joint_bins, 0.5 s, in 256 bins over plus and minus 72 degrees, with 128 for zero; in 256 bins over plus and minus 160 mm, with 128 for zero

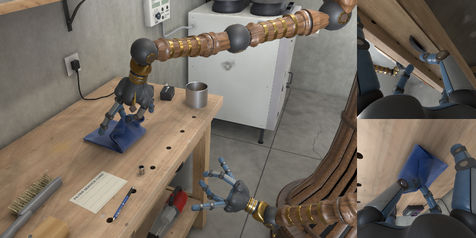R joints 6 81 -59 34 41 -92 83, 986 -189 258, 22 -25 -94, 44 -84 32, 2, tips 0 2 175, 115 0 177, 0 24 175, -116 0 177. L joints 32 48 -124 64 -110 -61 168, 740 -46 11, 67 -67 31, 22 -22 -95, 30, tips 0 25 178, 146 0 157, 0 -25 179, -146 0 158. Torso joints 279. Camera 1122 749 820, -28 -81 -52, -94 34 -2

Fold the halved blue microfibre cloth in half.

131 123 122 128 114 146 133 0 128 128 128 128 128 128 128 128 128 128 128 128 128 128 128 128 128 128 128 39 128 128 128 128 128 128 128 128 128 128 128 128 128
